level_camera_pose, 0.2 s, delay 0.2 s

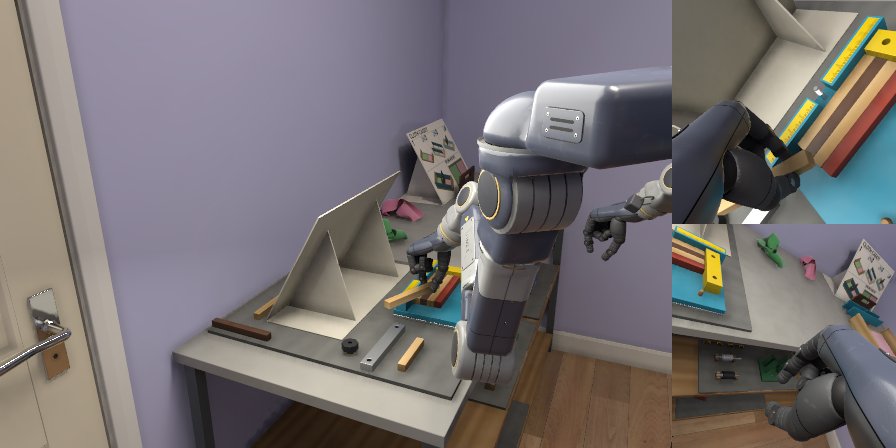R 558 453 1095, -9 98 15, -49 -18 85, 11, tips 15 29 124, 15 66 126, 6 44 74, -10 40 66, -21 40 59. L 184 505 1064, -6 100 -5, 66 1 -75, 2, tips 14 -34 124, 16 -59 126, 7 -45 63, -10 -42 56, -22 -42 51. Base. Camera 596, -1 32 95, 100 4 0
R639613524491598515451482585011t500500500i500500500m500500500r500500500l500500500 L546626516494600495566501425002t500500500i500500500m500500500r500500500l500500500 B500500500

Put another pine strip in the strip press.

R640613524491598516451482585011i500501499l500500499 L568627535495600494584501446000t507466484i506532483
